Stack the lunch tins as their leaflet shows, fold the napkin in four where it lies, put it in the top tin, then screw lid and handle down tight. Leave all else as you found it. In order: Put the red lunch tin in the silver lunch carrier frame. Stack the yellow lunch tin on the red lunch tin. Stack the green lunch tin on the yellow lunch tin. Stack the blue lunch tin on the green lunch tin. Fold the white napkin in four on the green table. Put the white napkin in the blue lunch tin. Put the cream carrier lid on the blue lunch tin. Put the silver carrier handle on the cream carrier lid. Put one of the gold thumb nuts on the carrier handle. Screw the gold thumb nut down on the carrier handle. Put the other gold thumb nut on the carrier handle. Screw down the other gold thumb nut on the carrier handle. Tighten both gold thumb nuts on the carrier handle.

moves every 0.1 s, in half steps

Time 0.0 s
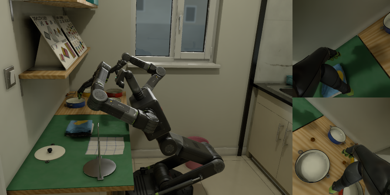C518 R437630744500600500401500483096t515488623i521606624m504606625r487607622l472604602e530615759 L408633649499600500599501516096t515512623i521394624m504394625r487393622l472396602e436615580

R502498498 L502498498
hold
L502500498
R502498498e502492504 Le502496498
Re503486508 Le502492496
R502498498e505482511 L502498498e504488497
Re505480511 Le504490497
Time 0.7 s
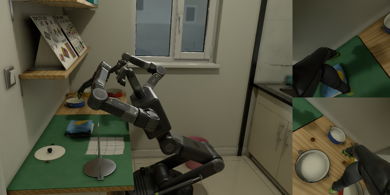C518 R438630744500600500401500484096t515488623i521606624m504606625r487607622l472604602e531612760 L408633649499600500599501516096t515512623i521394624m504394625r487393622l472396602e437613579

Re505476511 Le507488495
R500500498e507472513 Le509484495
Re508470515 Le509482493
Re508466515 Le511480493
Re506464515 Le513478493
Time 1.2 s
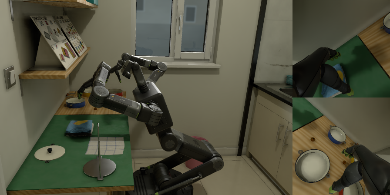C518 R437630744500600500401500484096t515488623i521606624m504606625r487607622l472604602e534605763 L408633649499600500599501516096t515512623i521394624m504394625r487393622l472396602e439609577

Re506460517 L500500498e513476493
Re506458517 Le515474494
Re506456517 Le515474496
Re504456517 Le517474496
Re504456517 Le517472496
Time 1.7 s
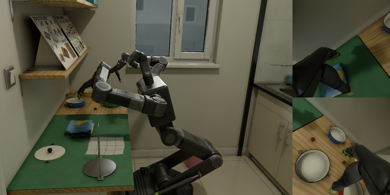C518 R437630744500600500401500484096t515488623i521606624m504606625r487607622l472604602e536594767 L408633649499600500599501516096t515512623i521394624m504394625r487393622l472396602e443602576

Re502456516 Le516472498
Re502456516 Le516474498
Re500456516 Le516472500
Re498456516 Le516472500
Re498456516 L502498498e516472500
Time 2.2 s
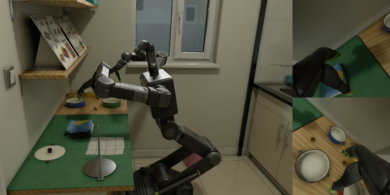C518 R437630744500600499401500484096t515488623i521606624m504606625r487607622l472604602e536583771 L408633649499600500599501516096t515512623i521394624m504394625r487393622l472396602e447595575

Re496456514 Le516472502
Re496460514 Le514474502
R502496498e494462513 Le514474502
Re494462513 Le514474504
Re492462513 L502496498e514474504
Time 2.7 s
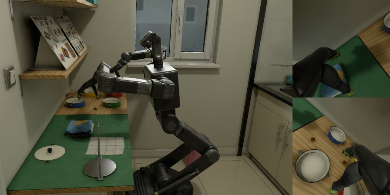C518 R437630744500600500401500484096t515488623i521606624m504606625r487607622l472604602e534572775 L408633649500600500599501516096t515512623i521394624m504394625r487393622l472396602e451588575

Re490464513 Le514474504
Re490466513 Le514474504
Re490466513 Le511474505
Re491470511 Le511476505
R502496498e491476509 Le509480505
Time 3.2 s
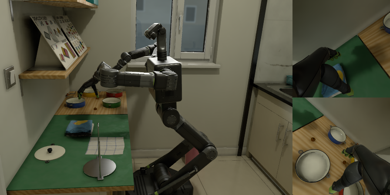C518 R438630744500600500401500483096t515488623i521606624m504606625r487607622l472604602e531563778 L408633649499600500599501516096t515512623i521394624m504394625r487393622l472396602e454581576

Re493480507 L500496498e507484505
hold
R500496498e496488503 Le503488504
hold
Re498488504 Le503488504
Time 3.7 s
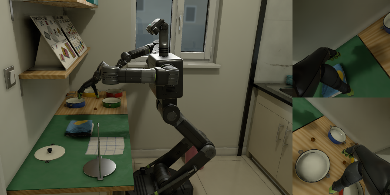C518 R438630744500600500401500483096t515488623i521606624m504606625r487607622l472604602e530560779 L408632649499600500599501516096t515512623i521394624m504394625r487393622l472396602e456578576

hold
hold
hold
hold
hold
Rt500499500i500502500
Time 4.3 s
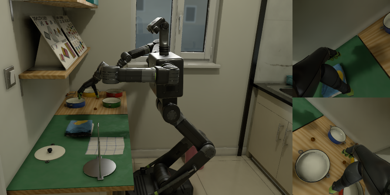C518 R438630744500600500401500484096t515488623i521606624m504606625r487607622l472604602e530559780 L408633649499600500599501516096t515512623i521394624m504394625r487393622l472396602e456577576

R500496498t500493497i500508496m500505498r500502499
Rt500485492i500515492m500513493r500509495l500505497
Rt501480487i500520487m500516489r500517489l499509494
Rt500483486i500519485m500515488r500518487l498516486
Rm500511491r500511491l498516485
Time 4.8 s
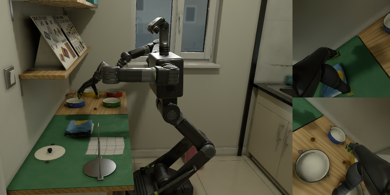C518 R438630744500600500401500484096t516469612i521625613m504622615r487623612l471613596e530559780 L408633649499600500599501516096t515512623i521394624m504394625r487393622l472396602e456577576

Rm500508494r500508493
Rr500505496
Rm500502498l499503497
R502498500 L505496493500502500500
R501500506500498500500 L508492481500506500500
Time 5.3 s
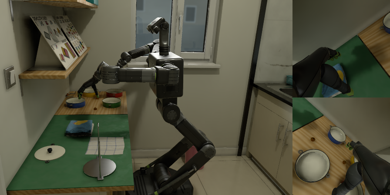C518 R438630744500600500401500483096t515464606i521630607m504630608r487631605l469624585e530559780 L408633648499600500599501516096t515512623i521394624m504394625r487393622l472396602e456577576

R500500516500496500500 L517486462500512500500
R501502526500494500500 L525480443502520500500
R500506534500494500500 L533474423502526500500
R499510538500492500500 L539472410500530500500e545482391
R497512542502490500500 L544470407500532500500
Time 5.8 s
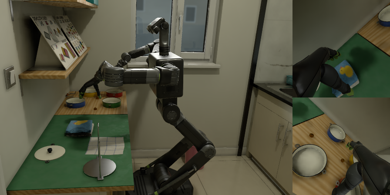C518 R437632753500600500403500477096t515464606i521630607m504630608r487631605l469624585e531558779 L416627631499600500600501495096t515512623i521394624m504394625r487393622l472396602e463575555

R497508544502490502500 L545470409500534500500
R497506544500490502500 L544470407500534498500e579488397
R498508546500490500500 L544472401500534498500
R497508544500490500500 L544470401500534500500
R497510542500492500500 L544474405500532498500
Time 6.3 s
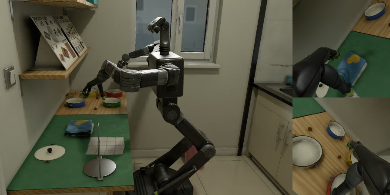C518 R437635765499600499405499469096t515464606i521630607m504630608r487631605l469624585e532561780 L428620606498600500594502465096t515512623i521394624m504394625r487393622l472396602e484573528

R497506542502492500500 L541470408500532498500
R499506544502490500500 L541472408500534498500
R499506544500490500500 L542474406500534500500
R499506544500490500500 L544474405500534500500
R497506544500490500500 L544470403500534500500
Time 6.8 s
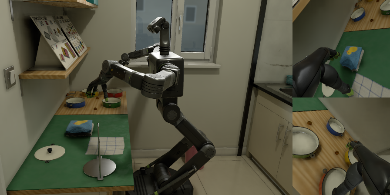C518 R436637777499600499408499461096t515464606i521630607m504630608r487631605l469624585e531566781 L439613583499600501579502439096t515512623i521394624m504394625r487393622l472396602e510574513

R496506546502490500500 L544468405500534498500
R496508546502492500500 L542468402498534498500
R496508546502492500500 L542472400498534498500
R495508544500492498500 L542474404500532498500
R495506540500492498500 L537474412500530498500
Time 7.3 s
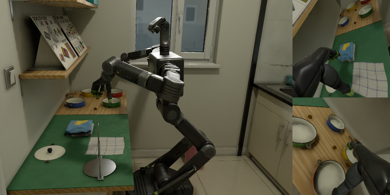C518 R435639789499600499411499454096t515464606i521630607m504630608r487631605l469624585e527570782 L450605559499600502559502419096t515512623i521394624m504394625r487393622l472396602e530576509

R496506534500494500500 L529478429500524498500
R497504522500494500500 L518488452498518498500
R497502512 L510496471498510498500
R498500504 L504498486
hold
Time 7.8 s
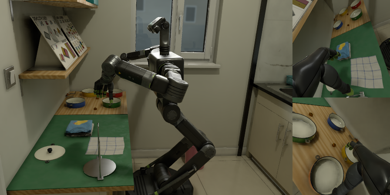C518 R435640793500600499413499451096t515464606i521630607m504630608r487631605l469624585e524572783 L454602550499600501549501413096t515512623i521394624m504394625r487393622l472396602e534576509

hold
hold
hold
hold
R496498498 L496500498
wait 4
Rt500502502i500497503m500499501
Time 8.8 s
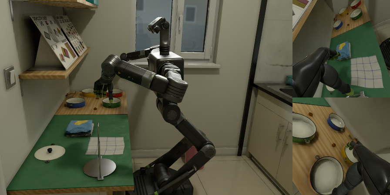C518 R435640793499600499413499451096t515464606i521630607m504630608r487631605l469624585e524572783 L454602549500600501550501413096t515512623i521394624m504394625r487393622l472396602e534576509

Rt501508508i500490509m500493506r500496503l500500501
Rt501515513i500485513m500485512r500490509l501495506
Rt498519513i500478514m500483513r500481514l501489511
Rt500516509i500484509r500485511l501486513 L498500498
Ri500491504m500489506
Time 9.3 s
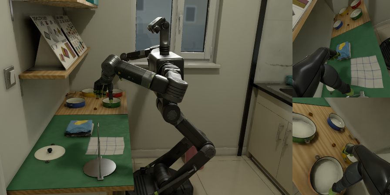C518 R435640793500600499413499451096t514484621i521608623m504613622r487614618l470614595e524572783 L454602549500600501550501413096t515512623i521394624m504394625r487393622l472396602e534576509

Rt501504502r500493504
Rl501495503
Rt499503501i500497501m500496501r500492502l501494504
R496500500502504500500t499508501i500491501m500491500r500489501l501491505
R492504501502510500500t500513501i500489501m500488500r500488500l501490505
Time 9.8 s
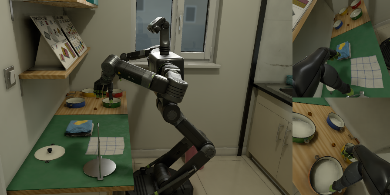C518 R434641793499600500412499452091t515494624i521598626m504600625r487600622l472601604e524572783 L454602549500600501550501413096t515512623i521394624m504394625r487393622l472396602e534576509

R486512502500516500500t500513501i500488500m500489500r500489500
R479518504500522500500t500512500i500489500m500488500r500489500l500496502
R471520505500528500500t500511500i500489500m500488500r500488500l500494503
R465520506500532500500t500511500i500489500m500488500r500489500l500489503
R465524510500534500500t500511500i500489500m500488500r500488500l501484502
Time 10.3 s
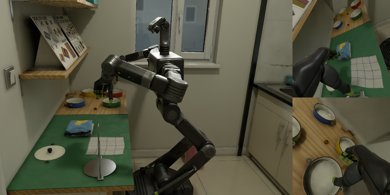C518 R428646795500600500403500474054t515512625i521580626m504581626r488582622l472587609e521572783 L454602549500600501550501413096t515512623i521394624m504394625r487393622l472396602e534576509

R467524510502534500500t500510500i500488500m500488500r500488500l500487500
R467524508502534500500t500509500i500494500m500495500r500493500l500490500
R467524506502534500500t500504500i500494500m500495500r500494500l500495500
R467524506502534500500t500503500i500497500m500496500l500495500
R467522506500532500500t500502499i500497499m500498499
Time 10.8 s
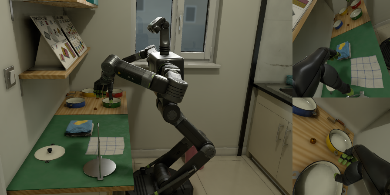C518 R420652797500600501400500504033t515522625i521569626m504570625r488570622l472573609e514573783 L454602549500600501550501413096t515512623i521394624m504394625r487393622l472396602e534576509

R469522506500530500500t501514497i500493498m500496499
R475520509502528500500t500502500i500499500m500499500
R481514506502522500500t501508499i500496500m500497500
R487508505500514500500t499495501i500504501m500501500
R492504499m500501500
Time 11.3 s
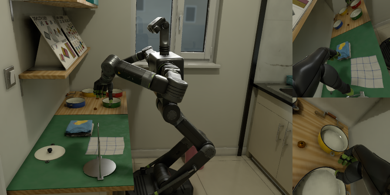C518 R415657799500600500403500522024t515528624i521567625m504568625r488570622l472572609e508575782 L454602549500600501550501413096t515512623i521394624m504394625r487393622l472396602e534576509

hold
R500498500
hold
hold
R500504498
R502512498
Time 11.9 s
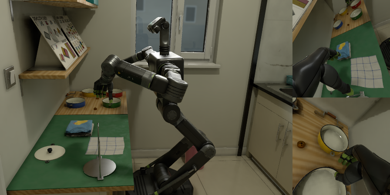C518 R415658799500600500403500522029t515525624i521569625m504569625r488570622l472572609e507576782 L454602549500600501550501413096t515512623i521394624m504394625r487393622l472396602e534576509

R502524498
R502532498500502502500
R502538496
R502538496
R500530496
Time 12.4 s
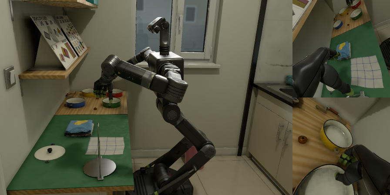C518 R415666798499600500403499523029t515525624i521569625m504569625r488570622l472572609e505578782 L454602549500600501550501413096t515512623i521394624m504394625r487393622l472396602e534576509

R500520498
R500508500
R500502500
hold
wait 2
Rt500504500i500495500m500496500r500494500l500495500
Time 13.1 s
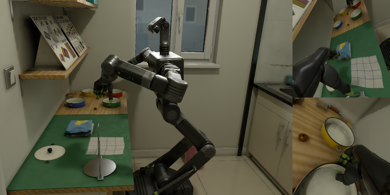C518 R415669798499600500403499523029t515525624i521569625m504569625r488570622l472572609e504579782 L454602549500600501550501413096t515512623i521394624m504394625r487393622l472396602e534576509

hold
Rt500504500i500495500m500496500r500494500l500495500
Rt500504500i500495500m500496500r500494500l500495500
Ri500495500m500496500r500494500l500495500
Rt500503500i500494500m500496500r500494500l500495500
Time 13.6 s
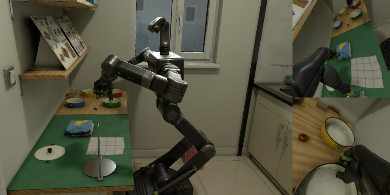C518 R415669798499600500403499523015t515531624i521560626m504562625r487559622l472563609e504579782 L454602549500600501550501413096t515512623i521394624m504394625r487393622l472396602e534576509

Rt500504500i500494500m500496500r500494500l501495500
Ri500494500m500496500r500494500l501495500
Rt500504500i500494500m500495500r500495499l500495500
Rt500504500i500494499m500495500l500495500
Rt500504500i500498499m500495500r500498500l500496500
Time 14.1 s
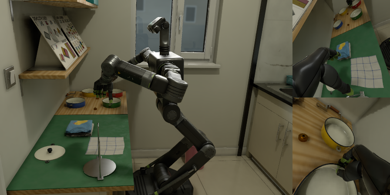C518 R415669798499600500403499523002t515537624i521552626m504555625r487552621l472555609e504579782 L454602549500600501550501413096t515512623i521394624m504394625r487393622l472396602e534576509

Rt500504500m500495500l500497500
Rt501507498i500495498m500499499r500497500l500496500
Rt503523490i499486495m500495497r500497500l500496500
Rt505536480i498479490m501491494
Rt506539476i498477488m501489493r501494497
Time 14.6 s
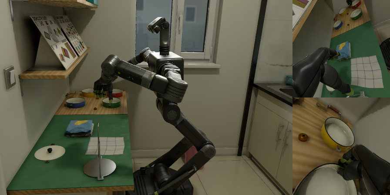C518 R415669798499600500403499523000t515540624i521551625m504553625r487550622l472550609e504579782 L454602549500600501550501413096t515512623i521394624m504394625r487393622l472396602e534576509

Ri497476488m501488494r502492496l500499500
R500496498i497475487
R500492498r501495498
R500488498t505537477i497474486r500497498
R500478498
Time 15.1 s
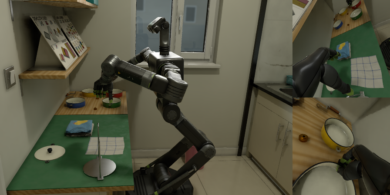C518 R415668798499600500403499523000t516541623i522552626m504552625r488546621l472549609e504578782 L454602549500600501550501413096t515512623i521394624m504394625r487393622l472396602e534576509

R500470498
R498462498
R498458498
R498460500
R498464500r501499500
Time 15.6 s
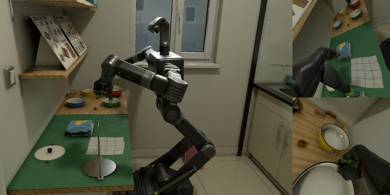C518 R415659798499600500403499523000t516541623i521552626m504552625r488546620l472549609e508575782 L454602549500600501550501413096t515512623i521394624m504394625r487393622l472396602e534576509

R500474500
R500482500
hold
hold
hold
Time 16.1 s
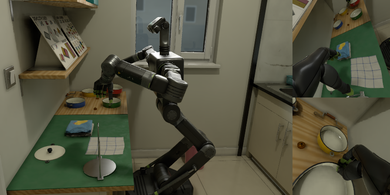C518 R415656799499600500403499523000t516541623i521552626m504552625r488546621l472549609e509574782 L454602549500600501550501413096t515512623i521394624m504394625r487393622l472396602e534576509

hold
Rt504538477i497473485
hold
hold
R499486494
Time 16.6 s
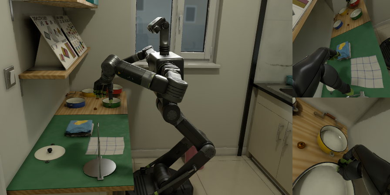C518 R415656798499600500403499523000t516541623i521552626m504552625r488546621l472549609e509575782 L454602549500600501550501413096t515512623i521394624m504394625r487393622l472396602e534576509

R498472486
R495448473
R493432461500498498500e520494500
R489426442498496496500 Le500496498
R487432422498494496500e506500501
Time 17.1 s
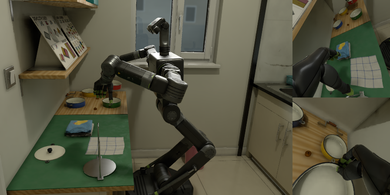C518 R414644791500600500402500522000t516540623i521552626m504552625r488546621l472549609e512573782 L454603549500600501550501413096t515512623i521394624m504394625r487393622l472396602e534577509

R485438410498492496500
R486454402497490496500
R482460401495490495500r500499500
R480466401497490494500
R480472399497488494500
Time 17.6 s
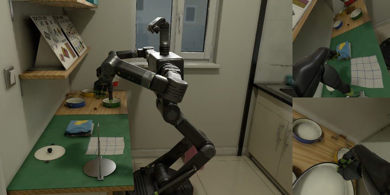C518 R409631764504600498401504513000t516540623i521552626m504552625r488546621l472549609e508575782 L454602549500600501550501413096t515512623i521394624m504394625r487393622l472396602e534576509

R484476395497488496500
R487480392497490496500
R489480392497492496500
R491482392497492496500
R492480396496492498500
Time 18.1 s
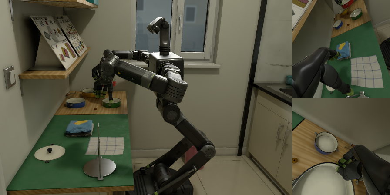C518 R406626737507600496400507505000t516540623i521552626m504552625r488546621l472549609e495581780 L454603549500600501550501413096t515512623i521394624m504394625r487393622l472396602e534576509

R497480395498494498500t504537478i497472485
R503480396498494498500
R509482394498496496500
R513482395498496498500e434514466
R515482393 Le500496500
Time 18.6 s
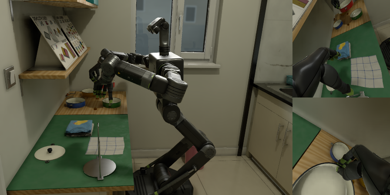C518 R407622712509599495400509501000t516540624i521551626m504552624r488546621l472549609e479587773 L454603549500600501550501413096t515512623i521394624m504394625r487393622l472396602e534576509

R515480395
R519480392
R523488394
R523486394
R522488398
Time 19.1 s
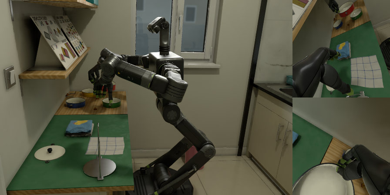C518 R412618682508600495400508501000t516540624i521551626m504552624r488546621l472549609e460590758 L454603549500600501550501413096t515512623i521394624m504394625r487393622l472396602e534576509

R530486401i497472484m501491495
R542484404
R552486404e443486419
R558492404e449460421
R563492411e457436426
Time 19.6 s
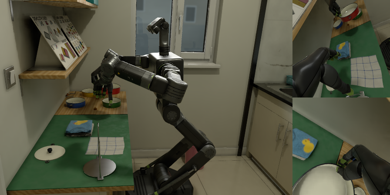C518 R424616656508600495400508500000t516540624i521551626m506552625r488546621l472549609e445587737 L453603549500600501550501413096t515512623i521394624m504394625r487393622l472396602e534576509

R564492421e466426427
R563494429e474428428
R556494440e484434434
R543496457e490446448
R530498471e496456463 Le500500500
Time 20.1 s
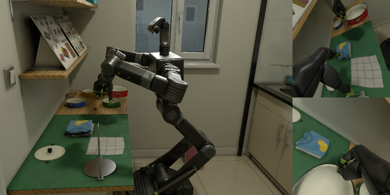C518 R438616640508600495400508501000t516540624i521551626m506552625r488546621l472549609e439570720 L454603549500600501550501413096t515512623i521394624m504394625r487393622l472396602e534576509

R516498486
hold
hold
hold
hold
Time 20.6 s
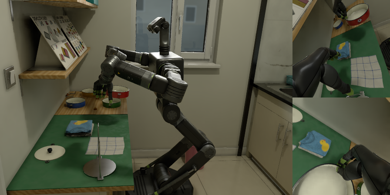C518 R439615639508600495400509500000t516540624i521551626m506552625r488546621l472549609e439567718 L453603549500600501549501413096t515512623i521394624m504394625r487393622l472396602e534576509

hold
hold
R503496504
hold
hold
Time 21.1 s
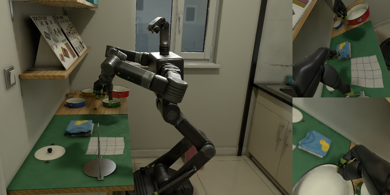C518 R439615639509599495400509500000t516540624i521551626m506552625r488547621l472549609e439567718 L454603549500600501550501413096t515512623i521394624m504394625r487393622l472396602e534576509

hold
hold
B500504500
B500510500
R502498500m499492496 B500518500
B500525501
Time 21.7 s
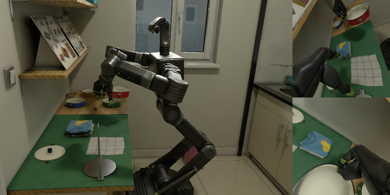C518 R439615637509599494400509500000t516540624i521551626m506552625r488547621l472549609e440567714 L454602547500600501549501413096t515512623i521394624m504394625r487393622l472396602e535576505

B500532501
B500538501
B500544500
B500549500
B500553501
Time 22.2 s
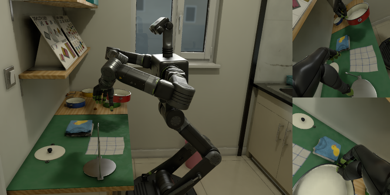C518 R443615615509599495400509500000t515540624i521551626m504552625r488547621l472549609e443567694 L458603524500600501550501413096t515512623i521394624m504394625r487393622l472396602e538576484

B500557501
B500561501
B500562501
B500563501
Ri497472483 B500563501
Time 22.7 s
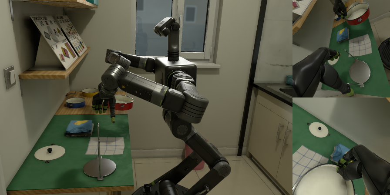C518 R449615582509600495400509500000t515540624i521551626m504552625r488547621l472549609e448567662 L464603492500600501550501413096t515512623i521394624m504394625r487393622l472396602e544576453

B500563501
B500561501
B500559501
B500556501
B500552501
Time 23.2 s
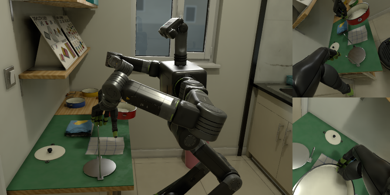C518 R454615551509600495400508499000t515540624i521550625m504552625r488547621l472549609e453567630 L469603460500600501550501414096t515512623i521394624m504394625r487393622l472396602e550576422

B500548500
B500541500
B500535501
B500529501
B500522500
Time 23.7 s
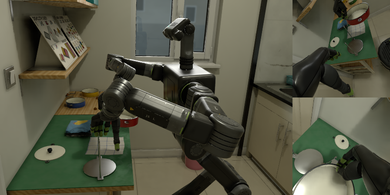C518 R458615530509600495400508499000t515540624i521550625m504552625r488547621l472549609e457567610 L473603440500600501551501414096t515512623i521394624m504394625r487393622l472396602e554576401

B500514500
B500507500
hold
hold
hold
